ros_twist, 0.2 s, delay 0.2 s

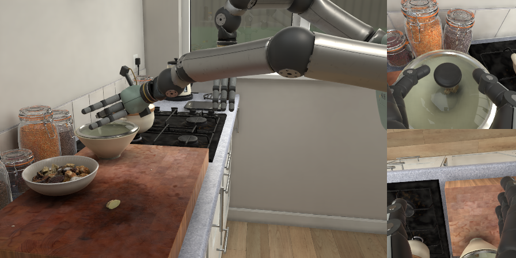R 574 -73 1136, 0 0 -100, 0 100 0, 126, tips 0 -75 145, 23 74 147, 0 74 147, -23 74 147. L 911 16 1107, 87 -22 -44, -25 -97 0, 60, tips 0 39 144, 23 -101 131, 0 -38 147, -23 -102 129. Camera 493 1002 1371, 16 -94 -29, -99 -16 0

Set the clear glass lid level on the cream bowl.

right_twist: {linear: {x: 0.000, y: 0.000, z: 0.000}, angular: {x: 0.00, y: 0.00, z: 0.00}}
right_gripper: {position: 0.126}
right_thumb: {thumb_x: 0.000, thumb_y: 0.000, thumb_z: 0.000}
right_index: {index_x: 0.000, index_y: 0.000, index_z: 0.000}
right_middle: {middle_x: 0.000, middle_y: 0.000, middle_z: 0.000}
right_ring: {ring_x: 0.000, ring_y: 0.000, ring_z: 0.000}
left_twist: {linear: {x: -0.106, y: 0.028, z: 0.176}, angular: {x: 0.00, y: 0.00, z: 0.00}}
left_gripper: {position: 0.060}
left_thumb: {thumb_x: 0.000, thumb_y: 0.000, thumb_z: 0.000}
left_index: {index_x: 0.000, index_y: 0.000, index_z: 0.000}
left_middle: {middle_x: 0.000, middle_y: 0.000, middle_z: 0.000}
left_ring: {ring_x: 0.000, ring_y: 0.000, ring_z: 0.000}
